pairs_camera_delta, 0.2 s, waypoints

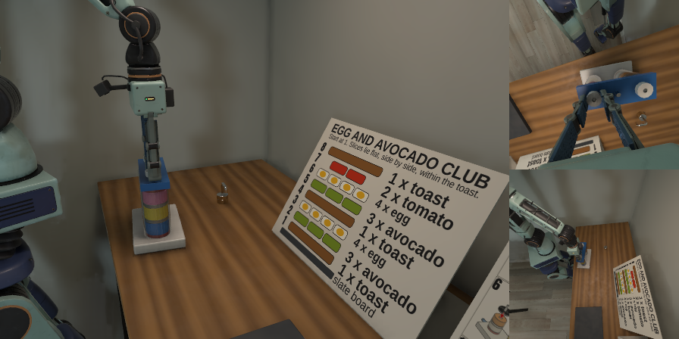R -214 -4 808, -1 94 34, -37 -32 87, 30. Base. Camera 452, 1 -94 -34

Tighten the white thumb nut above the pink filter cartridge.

position x=+0 y=+0 z=-1 rotation rx=-0.1 ry=-0.1 rz=-0.1 grip=+12 | base forward=+0 left=+0 turn_left=+0.0
